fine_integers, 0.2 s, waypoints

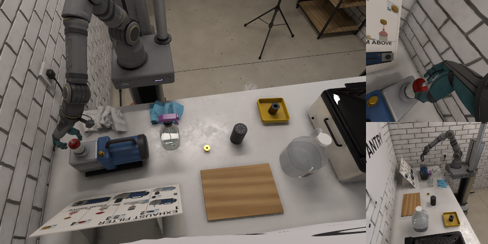R 492 -217 217, 5 1 -100, 40 -92 1, 40, tips 13 12 105, 18 66 105, 3 64 105. Base. Camera 882 142 923, -51 6 -86, 14 99 -2
49154,-21730,21695,30726,6436,751,4001,1276,1244,10465,1774,6621,10509,344,6389,10502,0,0,0

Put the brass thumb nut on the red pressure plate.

49166,-21731,21711,30724,6436,756,4284,1281,1113,10456,1768,6807,10527,348,6765,10490,0,-2,0
